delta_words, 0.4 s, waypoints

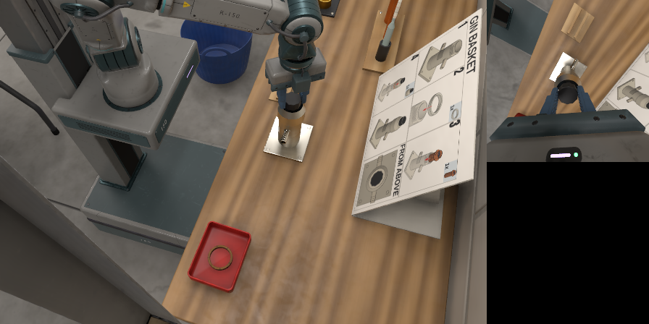R 77 727 567, 0 100 1, 96 0 28, 36. Camera 889, -4 87 49, 100 4 0

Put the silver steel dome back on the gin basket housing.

R near 1 cw 53 close 10
